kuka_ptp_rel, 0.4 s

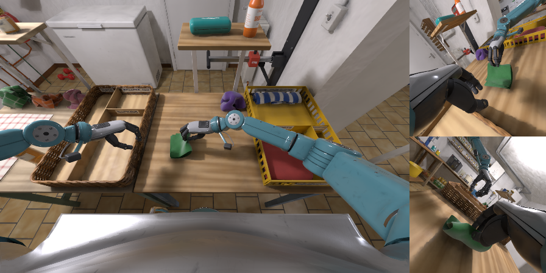R joints 52 22 -72 83 104 -33 -62, 441 72 75, 4 48 -88, 7 88 48, 3, tips 12 40 122, 21 57 124, 4 60 124. L joints 62 85 -84 120 104 -22 -20, 387 269 134, -2 -31 -95, -79 59 -18, 26, tips 15 -27 124, 21 -67 125, 4 -67 126. Torso joints 340. Base. Head 0 57. Camera 127 0 582, 54 0 -84, 0 -100 0

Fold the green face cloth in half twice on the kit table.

R: PTP_REL {A1 7.59, A2 0.66, A3 -5.61, A4 5.99, A5 -10.45, A6 3.35, A7 19.50}
R: GRIP(0.0)
R: SET_index({index_x -0.3, index_y -1.0, index_z 0.4})
R: SET_middle({middle_x 0.0, middle_y -1.2, middle_z 0.0})
L: GRIP(25.9)
